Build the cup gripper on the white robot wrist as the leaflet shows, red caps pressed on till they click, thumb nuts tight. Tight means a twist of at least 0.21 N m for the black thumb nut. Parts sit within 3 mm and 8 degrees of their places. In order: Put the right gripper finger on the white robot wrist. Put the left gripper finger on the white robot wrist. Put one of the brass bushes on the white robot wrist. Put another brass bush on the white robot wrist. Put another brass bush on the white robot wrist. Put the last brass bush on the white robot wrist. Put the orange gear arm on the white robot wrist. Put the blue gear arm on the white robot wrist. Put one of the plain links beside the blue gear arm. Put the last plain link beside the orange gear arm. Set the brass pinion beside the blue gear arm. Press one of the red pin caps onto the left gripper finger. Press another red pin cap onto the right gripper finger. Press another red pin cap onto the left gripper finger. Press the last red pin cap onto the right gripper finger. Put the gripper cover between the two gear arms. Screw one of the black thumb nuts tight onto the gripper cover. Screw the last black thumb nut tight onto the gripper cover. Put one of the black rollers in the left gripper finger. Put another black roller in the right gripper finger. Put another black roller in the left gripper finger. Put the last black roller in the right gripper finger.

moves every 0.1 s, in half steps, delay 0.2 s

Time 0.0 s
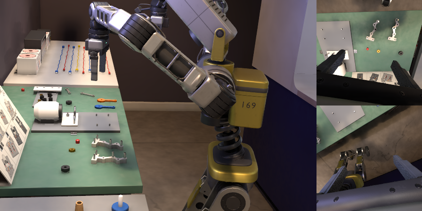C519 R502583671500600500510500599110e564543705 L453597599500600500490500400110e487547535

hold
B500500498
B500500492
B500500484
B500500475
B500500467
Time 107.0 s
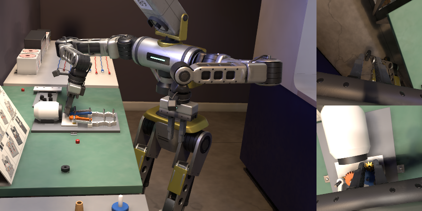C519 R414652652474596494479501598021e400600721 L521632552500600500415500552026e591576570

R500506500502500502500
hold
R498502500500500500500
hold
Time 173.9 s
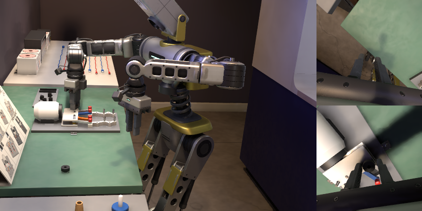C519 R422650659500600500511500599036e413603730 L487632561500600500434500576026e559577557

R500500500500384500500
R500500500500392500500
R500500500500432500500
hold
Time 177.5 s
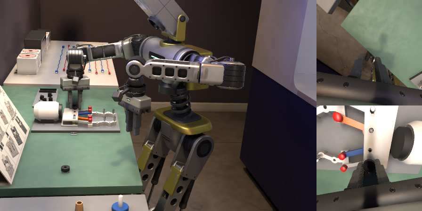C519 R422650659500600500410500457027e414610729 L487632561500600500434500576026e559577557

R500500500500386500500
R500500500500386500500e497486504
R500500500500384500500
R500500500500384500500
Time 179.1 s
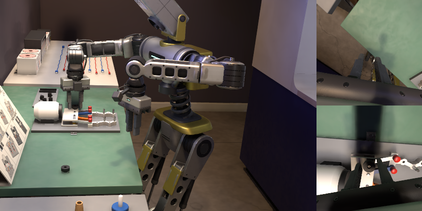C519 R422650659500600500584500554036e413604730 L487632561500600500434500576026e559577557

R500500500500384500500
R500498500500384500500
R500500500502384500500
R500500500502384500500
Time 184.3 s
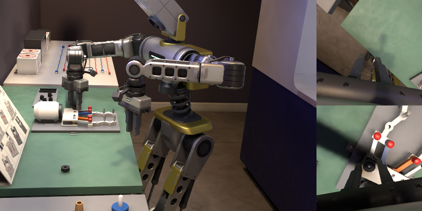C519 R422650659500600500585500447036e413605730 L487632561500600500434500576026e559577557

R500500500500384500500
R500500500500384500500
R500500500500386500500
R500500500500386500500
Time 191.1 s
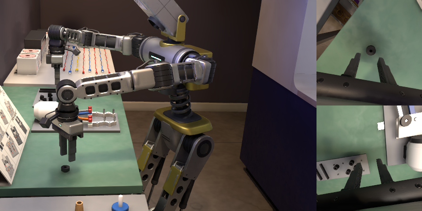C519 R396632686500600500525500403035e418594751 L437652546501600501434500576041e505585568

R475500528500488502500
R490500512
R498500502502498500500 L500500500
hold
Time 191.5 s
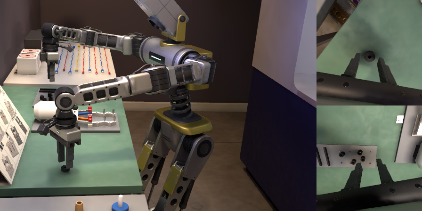C519 R389632694500600499541499409035e420594757 L436656545500600500435500576041e502589569

hold
hold
L500506502500496500500
L500514502500492500500
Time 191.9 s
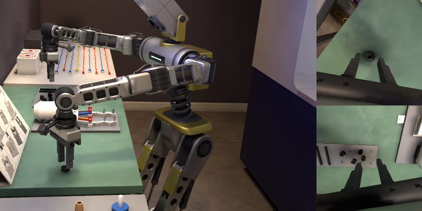C519 R389632694500600500541500409035e420594756 L436656545500600500435500576041e503589569

L500524502
L500528502
L500520500
hold
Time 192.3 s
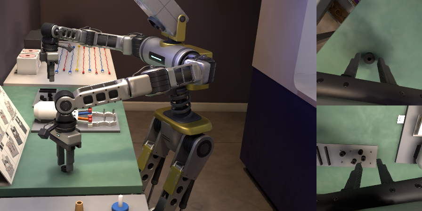C519 R389632694500600500541500409035e420594756 L436659545500600500432500573041e502590570

hold
hold
L500500502500500500474
hold
hold
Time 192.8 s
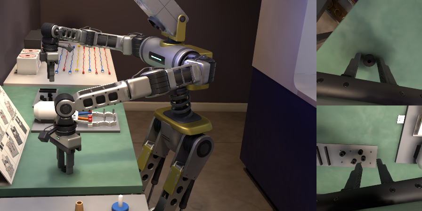C519 R389632694500600500541500409035e420594756 L436661545500600500432500573041e502592570

hold
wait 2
L500492498
L500482498
L500468502500496500500
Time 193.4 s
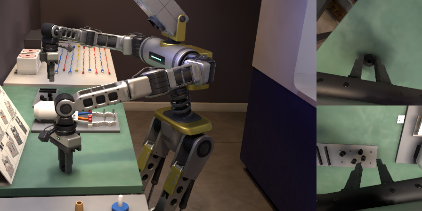C519 R389632694500600500541500409035e420594756 L436661545500600500432500573026e502591570

L499456506500488500500
L498444522500478500500
L496434546500468500500
L493440572500460500500
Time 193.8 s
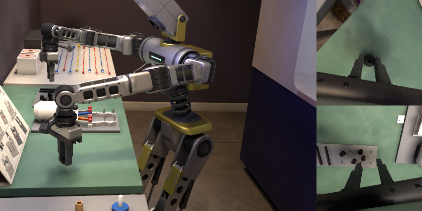C519 R389632694500600500541500409035e420594756 L435653546500600500427500568026e503588569

L489458596500458498500
L488476610502456498500e494462513
L488488614502454500500
L490496614500454500500
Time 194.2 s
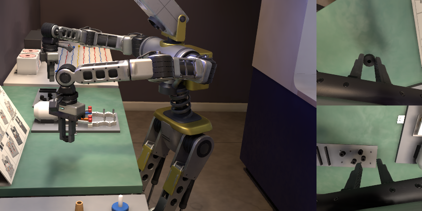C519 R389632694500600500541500409035e420594756 L433641564500600500410500544026e505579569

L487500616500456500500
L487500616502456500500
L487500616502454500500
L489500616500454500500
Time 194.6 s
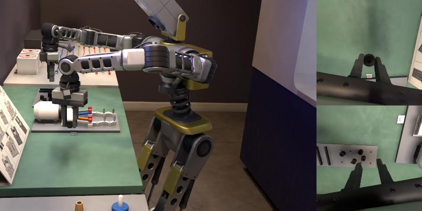C519 R389632694500600500541500409035e420594756 L431641590500600500401500511026e501572574

L489500616500454500500
L488502612502456500500
L489506604502460500500
L491514584500468500500
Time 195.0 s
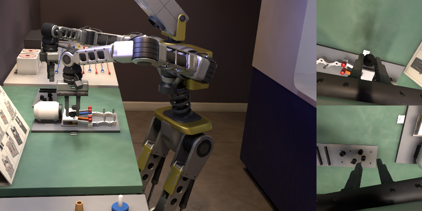C519 R389632694500600500541500409035e420594756 L428641616500600500403500476026e492569584

L494522558500478500500
L496522534502486500500
hold
L500502502
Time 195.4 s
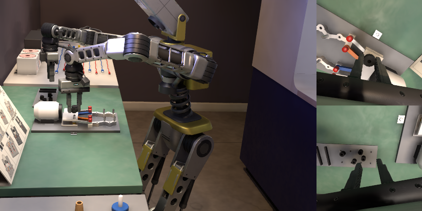C519 R389632694500600500541500409035e420594756 L426644632500600500410500456026e485569595

hold
hold
L500502500500478500500
L500504500498460500500e500488510
L500504500498472500500
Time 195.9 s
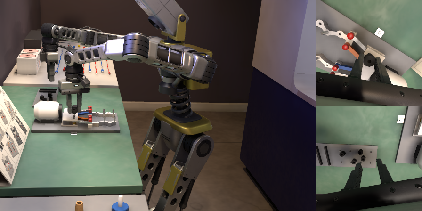C519 R389632694500600500541500409035e420594756 L426645633500600500411500454026e484570595

L500504500500490500500
L500508500
L500514500
L500516500
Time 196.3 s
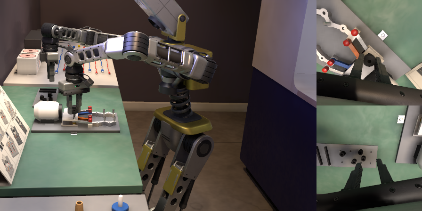C519 R389632694500600500541500409035e420594757 L426646633500600500422500438026e484568597

L500516500
hold
hold
hold
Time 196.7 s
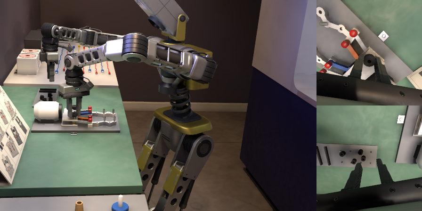C519 R389632694500600500541500409035e420594756 L426649633500600500422500438026e484570597

L500500500500548500500
L500502500500598500500
L500502500500614500500
L500502500500616500500
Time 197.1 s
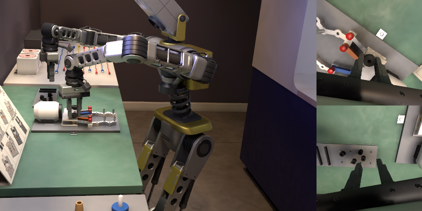C519 R389632694500600500541500409035e420594756 L426649633500600500408500460026e484571596

L500502500500616500500
L500502500500616500500
L500502500500616500500
L500502500500614500500
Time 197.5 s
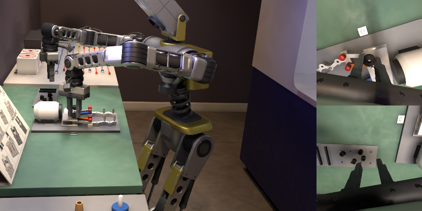C519 R389632694500600500541500409035e420594756 L426649633500600500411500546026e484575594

L500502500500614500500
L500502500500616500500
L500502500500616500500
L500502500500616500500
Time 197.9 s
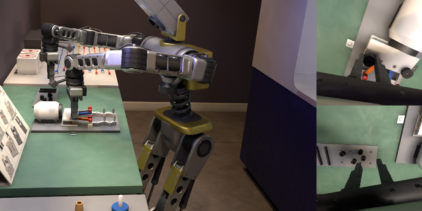C519 R389632694500600500541500409035e420594756 L426650633500600500479500598026e484579592

L500502500500616500500
L500502502500616500500e500504500
L500502502500616500500
L500502502500616500500
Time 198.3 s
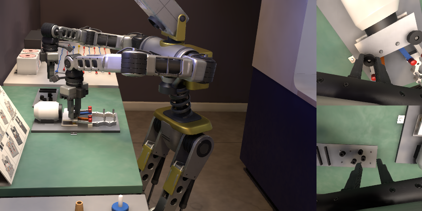C519 R389632694500600500541500409035e420594756 L426650633500600500563500578026e484582591

L500502502500616500500
L500502502500616500500
L500502502500614500500
L500502502500614500500
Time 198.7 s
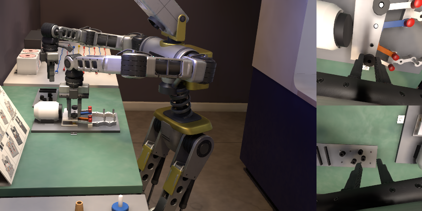C519 R389632694500600500541500409035e420594756 L426650633500600500600500500026e484583591

L500502502500616500500
L500502502500616500500
L500502502500616500500
L500502500500616500500
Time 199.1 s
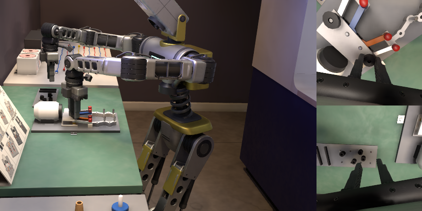C519 R389632694500600500541500409035e420594756 L426650633500600500564500423026e484586590

L500502500500616500500
L500502500500608500500
L500502500500566498500
L500500500500522500500
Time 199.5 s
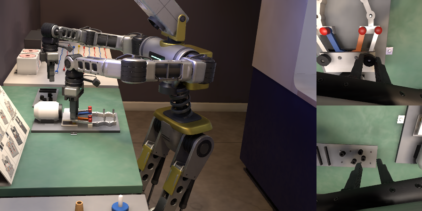C519 R389632694500600500541500409035e420594756 L426650633500600500481500402026e484587590

L500500500500504500500
hold
L500500500500492500515
L500500500500450500510e497492504
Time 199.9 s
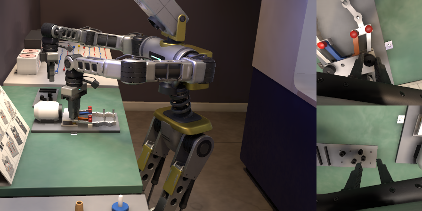C519 R389632694500600500541500409035e420594756 L426650633500600500462500407026e484588590

L500500500500406500500
L500500500500388500500
L500500500500384500500
L500500500500384500500
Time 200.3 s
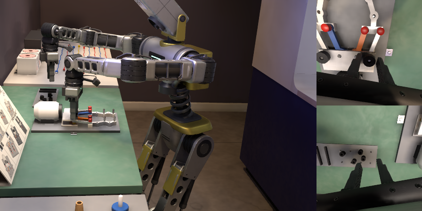C519 R389632694500600500541500409035e420594756 L426650633500600500510500400036e484587590

L500500500500384500500
L500500500500384500500e502488500
L500500500500384500500
L500500502500384500500
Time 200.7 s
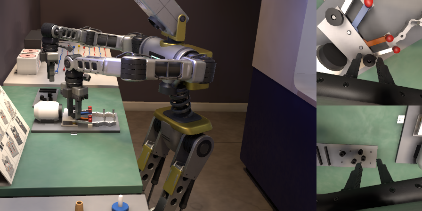C519 R389632694500600500541500409035e420594756 L426650633500600500584500445036e484586591

L500500500500384500500
L500498500500384502500
L500500500500384502500
L500500500500384500500e499484506
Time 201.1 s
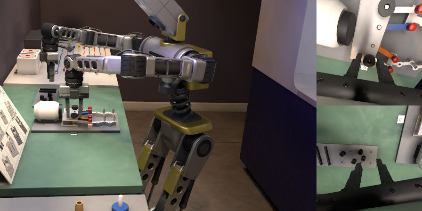C519 R389632694500600500541500409035e420594756 L426650633500600500595500531036e483584591

L500500500500384500500
L500498500500384500500
L500500500500384500500
L500500500500384500500
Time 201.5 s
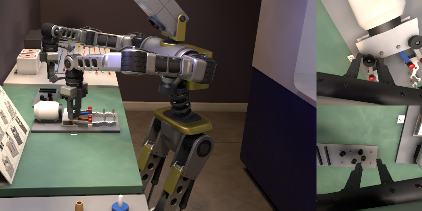C519 R389632694500600500541500409035e420594756 L426650633500600500536500593036e483581592

L500500500500384500500
L500500500500384500500
L500500500500384500500
L500500500500384500500
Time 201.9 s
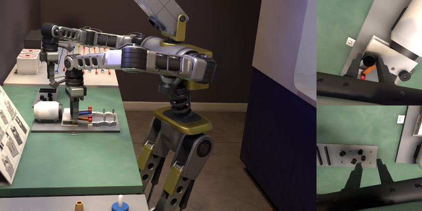C519 R389632694500600500541500409035e420594756 L426650633500600500449500586036e483579593

L500500500500384500500e500478510
L500500500500384500500
L500498500500392500500
L500500500500434500500
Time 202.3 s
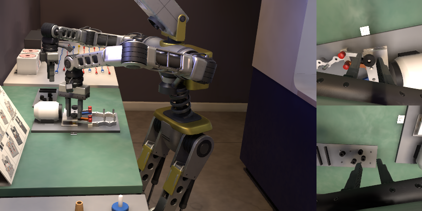C519 R389632694500600500541500409035e420594756 L426650633500600500401500515036e484575594

L500500500500478500500
hold
hold
L500500500500546500479
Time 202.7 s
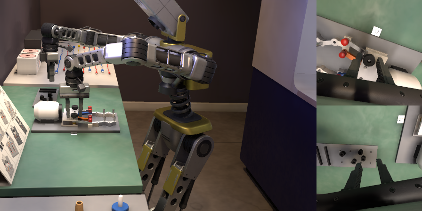C519 R389632694500600500541500409035e420594756 L426650633500600500403500474036e484572595

L500500500500592500500
L500500500500606500500
L500500500500608500500
L500500500500608500500
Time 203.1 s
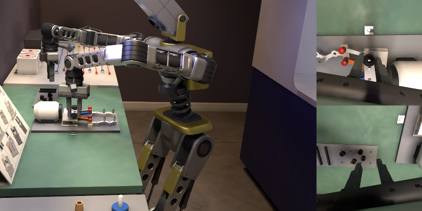C519 R389632694500600500541500409035e420594756 L426650633500600500402500518027e484574594

L500500500500608500500
L500500500500608500500
L500500500500608500500
L500500500500608500500
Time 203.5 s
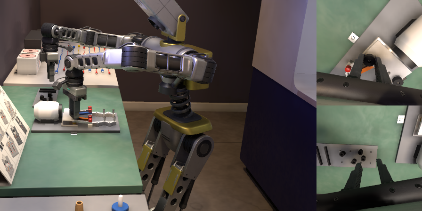C519 R389632694500600500541500409035e420594756 L426650633500600500447500585027e484578593

L500500500500608500500
L500500500500606500500
L500500500500608500500
L500500502500608500500
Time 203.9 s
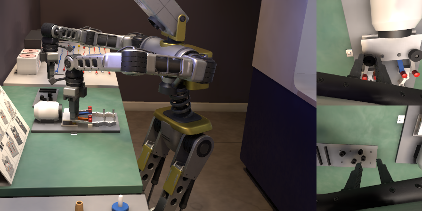C519 R389632694500600500541500409035e420594756 L426650633500600500527500596027e484581592

L500500502500608500500e500502500
L500500502500608500500
L500500502500608500500
L500500502500608500500
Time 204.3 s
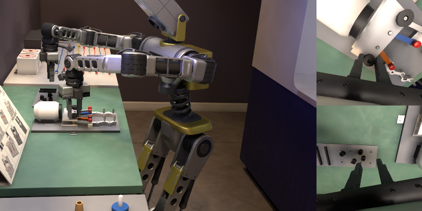C519 R389632694500600500541500409035e420594756 L426650633500600500589500545027e484583591

L500500502500608500500
L500500502500608500500
L500500502500608500500
L500502502500608500500
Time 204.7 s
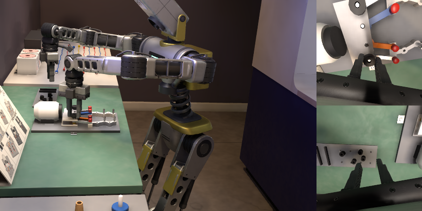C519 R389632694500600500541500409035e420594756 L426650633500600500594500465027e484585591

L500502502500606500500
L500502500500606500500
L500502500500608500500
L500500500500608500500
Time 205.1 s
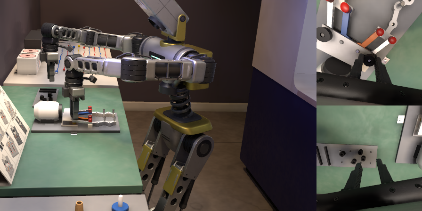C519 R389632694500600500541500409035e420594756 L426650633500600500538500408027e484586590

L500500500500600500500
L500500500500562500500
L500500500500522500500
hold
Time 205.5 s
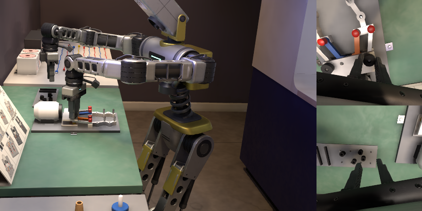C519 R389632694500600500541500409035e420594756 L426650633500600500464500407027e484588590

hold
L500500500500450500515
L500500500500400500509e500490502
L500500500500384500500
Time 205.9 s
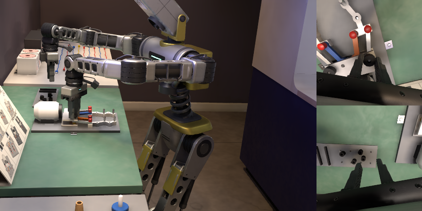C519 R389632694500600500541500409035e420594756 L426650633500600500465500406027e484588590

L500500500500384500500
L500500500500384500500
L500500500500384500500
L500500500500384500500
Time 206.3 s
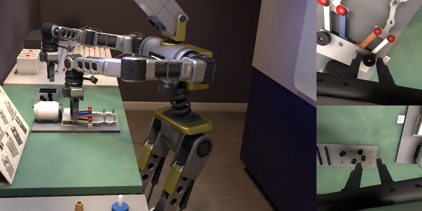C519 R389632694500600500541500409035e420594756 L426650633500600500550500413036e484586590

L500500500500384500500e502488500
L500500500500384500500
L500500502500384500500
L500500500500384500500
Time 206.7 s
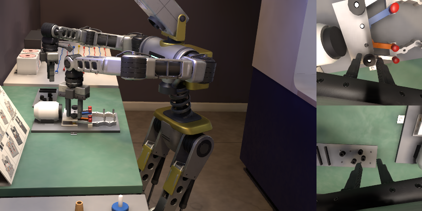C519 R389632694500600500541500409035e420594756 L426650633500600500599500485036e484585591

L500500500500384500500
L500500500500384500500
L500500500500384500500e502486502
L500500500500384500500
